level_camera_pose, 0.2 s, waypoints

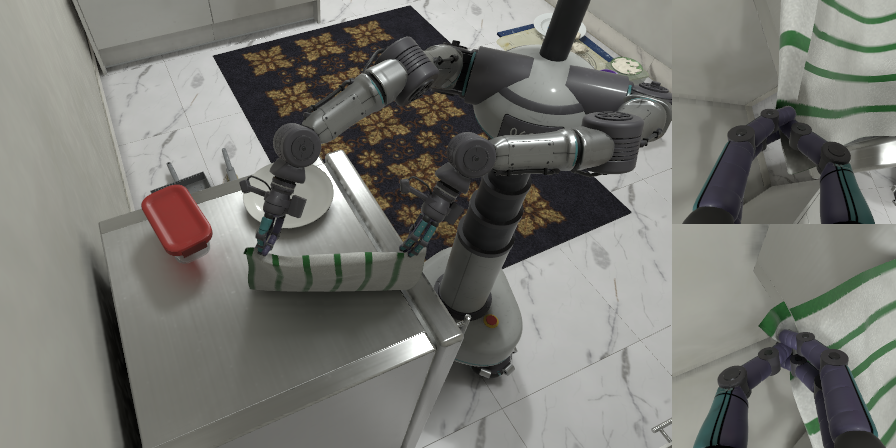R -118 657 467, -33 70 -63, 22 71 67, 0, tips 0 0 95, 8 2 97, -8 -3 95. L 114 657 468, -50 71 -49, 1 57 82, 0, tips 0 2 96, 8 2 97, -8 -5 97. Camera 860, 0 79 62, 100 0 0
R471664367467570437522571567000t500500500i500500500m500500500 L528664367450571451501557582000t500500500i500500500m500500500

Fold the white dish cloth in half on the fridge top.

R470667364466569436520572566000t500511493i500489494m500493496 L528667364450570448502560580000t500494497i500505497m500505498
